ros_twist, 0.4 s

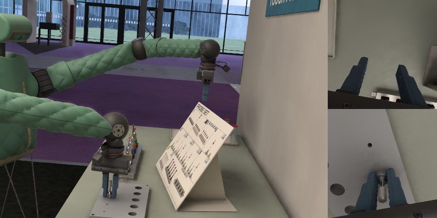R 770 -352 868, 0 0 -100, -98 -19 0, 16. L 873 328 1093, 0 0 -100, 30 -95 0, 46. Base. Camera 1300 -1466 1375, -32 93 -19, 94 34 8

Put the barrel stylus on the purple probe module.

right_twist: {linear: {x: -0.002, y: 0.006, z: 0.042}, angular: {x: 0.00, y: 0.00, z: 0.04}}
right_gripper: {position: 0.000}
left_twist: {linear: {x: 0.000, y: 0.000, z: 0.000}, angular: {x: 0.00, y: 0.00, z: 0.00}}
left_gripper: {position: 0.046}
cmd_vel: {linear: {x: 0.000, y: 0.000}, angular: {z: 0.000}}
